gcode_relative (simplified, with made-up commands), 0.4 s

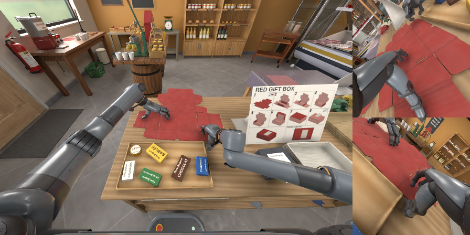R 496 -168 835, 14 3 -99, 97 22 14, 24, tips 17 18 107, 26 73 109, 6 44 75, -13 40 67. L 658 132 820, 1 -1 -100, 0 100 -1, 96, tips 17 37 106, 32 -129 106, 6 -131 108, -20 -130 104. Base. Head 0 46. Camera 129 -1 1376, 70 0 -72, 0 -100 0

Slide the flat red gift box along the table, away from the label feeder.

T1 G91 G1 X1.7 Y0.6 Z-0.5 A0.0 B0.0 C0.0 S23.8
T2 M100 (thumb) 1.1 -0.1 -0.9
